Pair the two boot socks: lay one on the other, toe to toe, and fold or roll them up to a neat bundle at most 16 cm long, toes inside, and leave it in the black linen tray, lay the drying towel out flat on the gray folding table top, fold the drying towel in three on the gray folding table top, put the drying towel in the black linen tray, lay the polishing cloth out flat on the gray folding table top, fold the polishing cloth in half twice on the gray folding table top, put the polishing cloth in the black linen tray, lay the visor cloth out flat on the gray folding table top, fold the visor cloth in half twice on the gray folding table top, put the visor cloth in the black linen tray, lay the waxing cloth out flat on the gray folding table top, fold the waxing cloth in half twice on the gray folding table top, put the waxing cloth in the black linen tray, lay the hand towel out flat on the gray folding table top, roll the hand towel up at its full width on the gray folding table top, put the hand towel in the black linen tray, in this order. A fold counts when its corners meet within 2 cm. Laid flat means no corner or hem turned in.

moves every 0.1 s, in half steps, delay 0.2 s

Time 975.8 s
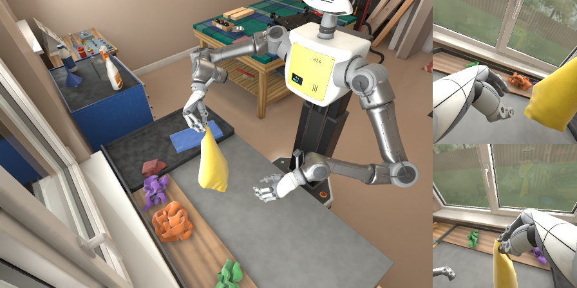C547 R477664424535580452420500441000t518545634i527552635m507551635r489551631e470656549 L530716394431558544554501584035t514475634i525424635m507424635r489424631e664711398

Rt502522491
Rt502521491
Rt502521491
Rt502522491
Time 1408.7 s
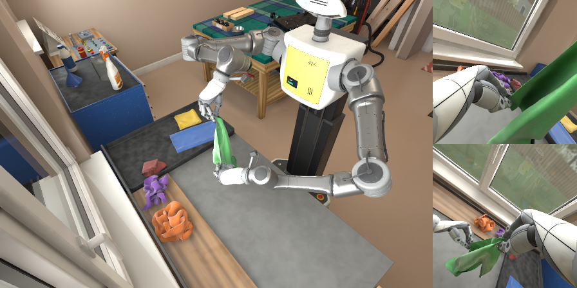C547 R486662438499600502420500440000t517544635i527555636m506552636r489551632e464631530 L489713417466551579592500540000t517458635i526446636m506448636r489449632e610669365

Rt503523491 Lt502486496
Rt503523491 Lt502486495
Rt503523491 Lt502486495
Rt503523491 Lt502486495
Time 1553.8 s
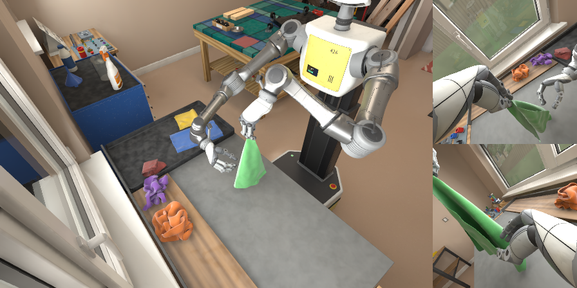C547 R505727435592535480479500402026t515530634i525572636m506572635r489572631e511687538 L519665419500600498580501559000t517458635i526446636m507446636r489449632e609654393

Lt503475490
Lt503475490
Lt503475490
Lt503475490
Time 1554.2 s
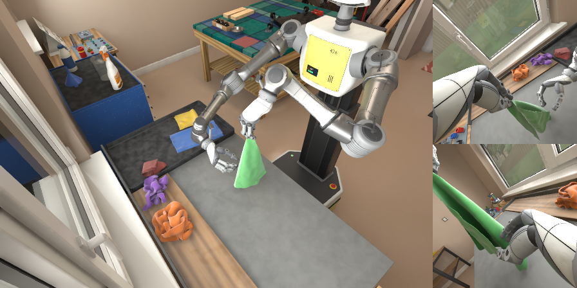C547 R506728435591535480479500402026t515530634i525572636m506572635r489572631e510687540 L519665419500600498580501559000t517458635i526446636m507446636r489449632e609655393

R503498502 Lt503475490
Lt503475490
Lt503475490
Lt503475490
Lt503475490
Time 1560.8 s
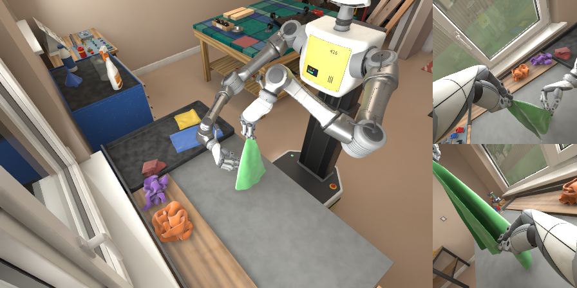C547 R512729436590537478477500403000t517544636i526552635m508553637r489552631e510691545 L519665419500600498580501560000t517457635i526446636m507446636r489449632e610654393

R482474553507518522500t503526490e463462591 L519512504t503476490
R486468548508520523500t503526490 L518510503t503476490
R489468546511518522500t503526490 L519512501t503476490
R491466548513516524500t503526490 L522512501502498501500t503476490
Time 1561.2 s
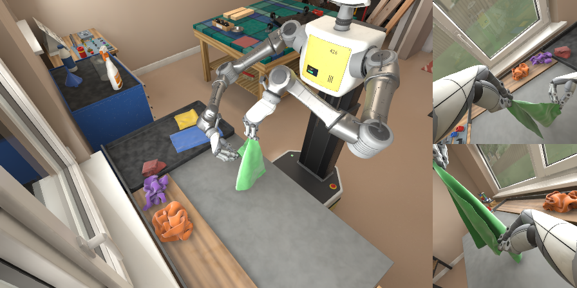C547 R507725445581551470465500406000t517544636i526552635m508553636r489552631e503686563 L522668420499600498580502559000t517457635i526446636m507446636r489449632e613653391

R492466546514516525500t503526490 L523514502t503476490
R495464545514516525500t503526490 L522514503500500500500t503476491
R498462545514516522500t503526490m498493496 L522514503t503476491e516506494
R499460543514516522500t503526490 L522516503t503476490
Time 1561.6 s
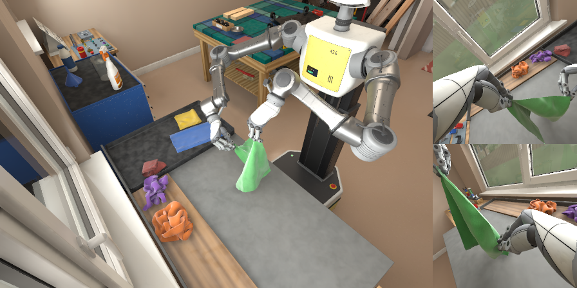C547 R504719454566567466453502412000t517544636i526552635m508552636r489552631e496669578 L526671420499600498580502560000t517457635i526446636m507446636r489449632e617655390

R502458538516516523500t503526490 L523516502t503476490
R504460532514516525500t503526490 L522516503t503476490
R505460528516516523500t503526490 L524514504t503476490
R508460523517514521500t503526490 L523514506t503476490
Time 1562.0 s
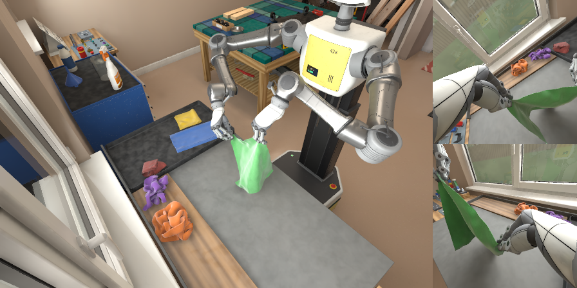C547 R502712463549581467443502418000t517544636i526553635m506552636r489552631e494657588 L530674421499600498580502560000t517457635i526446636m507446636r489449632e620657388

R509460521519514521500t503526490 L523514506t503476490
R511462520522514521500t503526490 L522514503t503476490
R512460518522512521500t503525490 L524514504t503476491
R513458516522512521500t503525490 L523516506t503476491
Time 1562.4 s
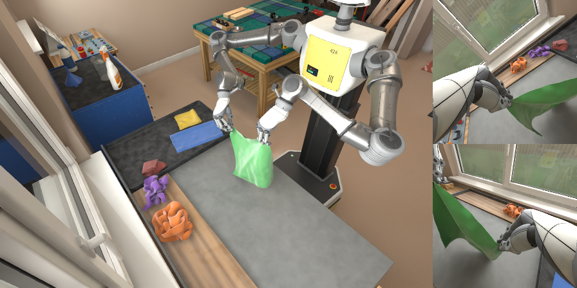C547 R503704469532591473434501425000t517544636i526553635m506551635r489552631e495655592 L535678422499600498580502560000t517457635i526446636m507446636r489449632e624660388

R513456516522512521500t503525490e489452460 L523516509t503476490
R516456516525512520500t503525490 L523514509t503476490
R517458514525514520500t503525490 L523514506t503476490
R518458513525514520500t503525490 L524516507t503476490
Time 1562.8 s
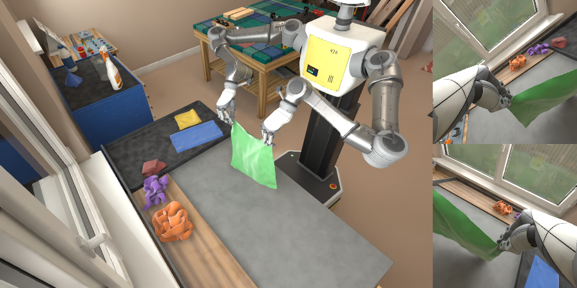C547 R504696473516598485427501432000t517544636i526553635m506551635r489552631e493646587 L539681423499600498580502560000t517457635i526446636m507446636r489449632e627662387

R516464509522510518500t503525490 L520512507t503476490
R513474506515506513500t503525490 L515508506t503476490
R507484505510504507500t503525490 L509504504t503476490
Rt503525490 Lt503476491
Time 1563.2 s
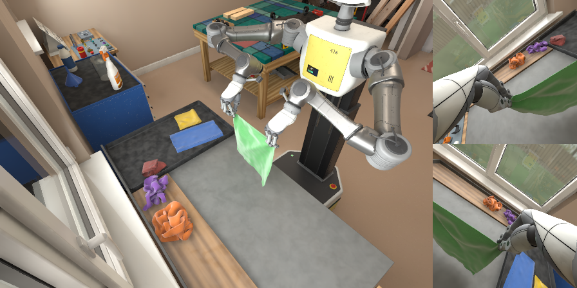C547 R507689476501600499421500439000t517544636i526553635m506551635r489552631e491638578 L543684424499600498580502560000t517457635i526446636m507446636r489449632e630664387

Rt503525490 Lt503476491
R502498501502500501500t503525490 Lt503476490
Rt503525490 Lt503476490
Rt503525490 Lt503476490
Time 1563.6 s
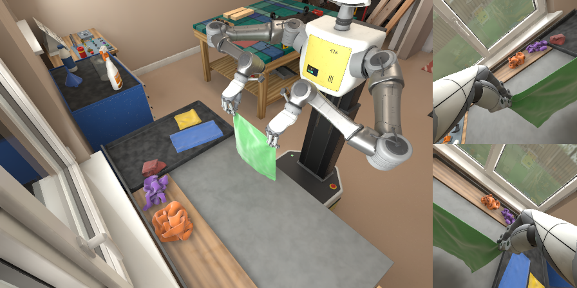C547 R507687476500600502420501440000t517544636i526553635m506551635r489552631e491636575 L544685425499600498580502560000t517457635i526446636m507446636r489449632e631665387

Rt503525490 Lt503476490
Rt503525490 Lt503476490
Rt503525490 Lt503476490
R502500501t503525490 L500498503t503476490
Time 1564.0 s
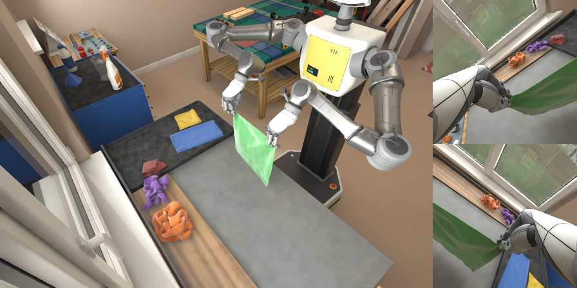C547 R507687476499600502420501440000t517544636i526553635m506551635r489552631e491635575 L544685425499600498580502560000t517457635i526446636m507446636r489449632e631665387

Rt503525490 Lt503476491
Rt503525490 Lt503476491
Rt503525490 Lt503476490
Rt503525490 Lt503476490
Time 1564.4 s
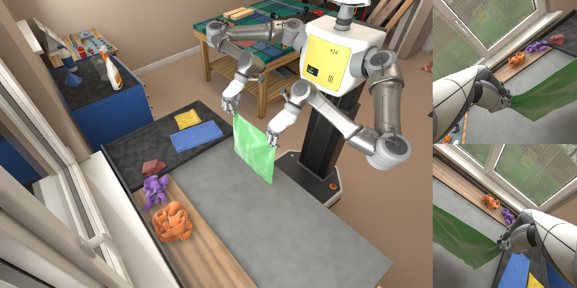C547 R507688476499600502420501440000t517544636i526553635m506551635r489552631e491636574 L543685425499600498580502560000t517457635i526446636m507446636r489449632e631665387

Rt503525490 Lt503476490
Rt503525490 Lt503476490
Rt503525490 Lt503476490
Rt503525490 Lt503476490
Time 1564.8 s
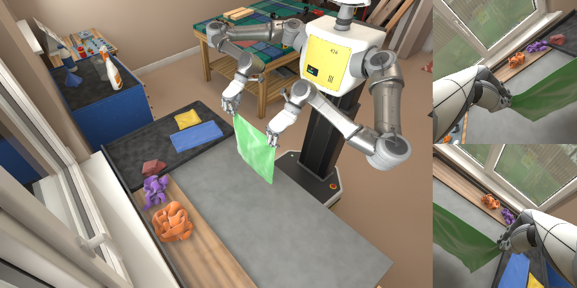C547 R507688476499600502420501440000t517544636i526553635m506551635r489552631e491636575 L544685425499600498580502560000t517457635i526446636m507446636r489449632e631665387

Rt503525490 Lt503476490
Rt503525490 Lt503476491
Rt503525490 Lt503476491
Rt503525490 Lt503476490
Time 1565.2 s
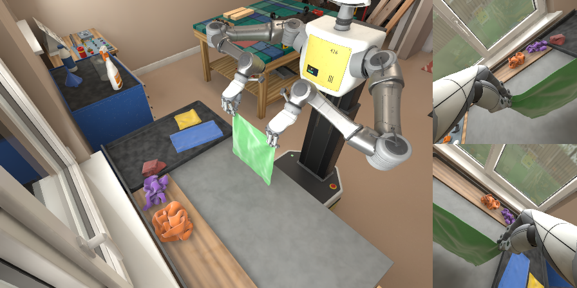C547 R507688476499600502420501440000t517544636i526553635m506551635r489552631e491636574 L544685425499600498580502560000t517457635i526446636m507446636r489449632e631665387

Rt503525490 Lt503476490
Rt503525490 Lt503476490
Rt503525490 Lt503476490
Rt503525490 Lt503476490
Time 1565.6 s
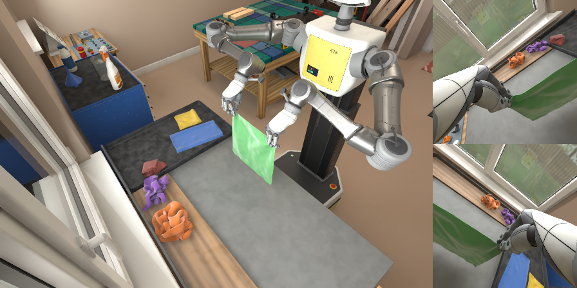C547 R507688476499600502420501440000t517544636i526553635m506551635r489552631e491636574 L544685425499600498580502560000t517457635i526446636m507446636r489449632e631665387

Rt503525490 Lt503476490
Rt503525490 Lt503476490
Rt503525490 Lt503476491
Rt503525490 Lt503476491
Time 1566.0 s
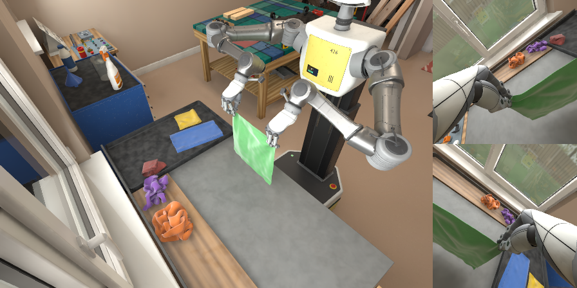C547 R507688476499600502420501440000t517544636i526553635m506551635r489552631e491636574 L544685425499600498580502560000t517457635i526446636m507446636r489449632e631665387

Rt503525490 Lt503476490
Rt503525490 Lt503476490
Rt503525490 Lt503476490
Rt503525490 Lt503476490
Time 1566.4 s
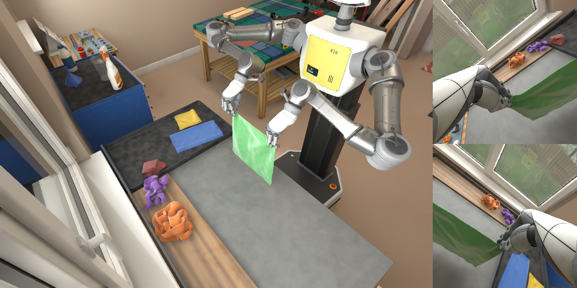C547 R507688476499600502420501440000t517544636i526553635m506551635r489552631e491636574 L544685425499600498580502560000t517457635i526446636m507446636r489449632e631665387

Rt503525490 Lt503476490
Rt503525490 Lt503476490
Rt503525490 Lt503476490
Rt503525490 Lt503476491
Rt503525490 Lt503476491
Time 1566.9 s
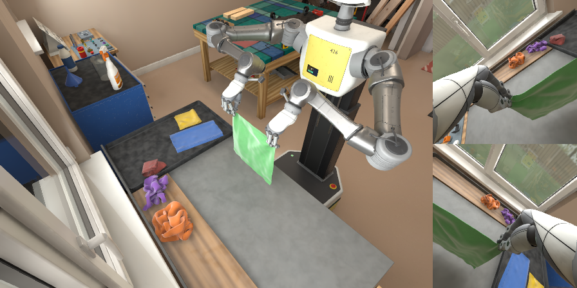C547 R507688476499600502420501440000t517544636i526553635m506551635r489552631e491636574 L544685425499600498580502560000t517457635i526446636m507446636r489449632e631665387

Rt503525490 Lt503476490
R503498502t503525490 L505498503t503476490
R510500510502500497500t503525490 L511500508502500497500t503476490
R520500517505500493500t503525490 L522502513505500493500t503476490e502494497
R530506523508500489500t503525490 L532508520508500489500t503476490e506480492
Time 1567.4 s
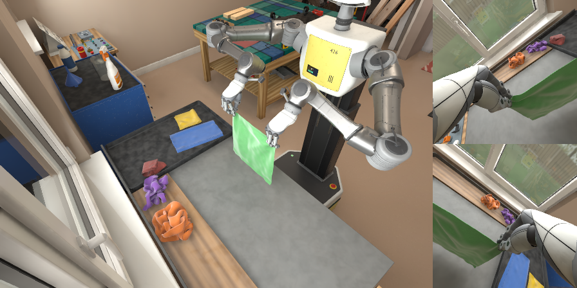C547 R507688476499600502420501440000t517544636i526553635m506551635r489552631e491636574 L544685425499600498580502560000t517457635i526446636m507446636r489449632e631665387

R538510526510500485500t503525490 L539512525510500485500t503476490e510470490
R539516528511500484500t503525490 L539514528511500484500t503476491
R536524528511500484500t503525490 L538518526511500484500t503476491e507476493
R534532529510500485500t503525490 L536528525510500485500t503476491e510476492
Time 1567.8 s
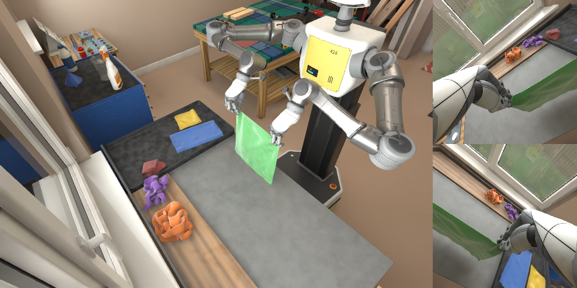C547 R512689481507600507420510441000t517544636i526553635m506551635r489552631e491635576 L550687429506600504580493560000t517457635i526446636m507446636r489449632e632662385

R529536525508500489500t503525490 L533534523508500489500t503476490
R517540514505500493500t503525490 L520540514506500492500t503476490
R504544501503500495500t503525490 L503542502503500495500t503476490
R486540488t503525490e499522487 L485540490t503476491
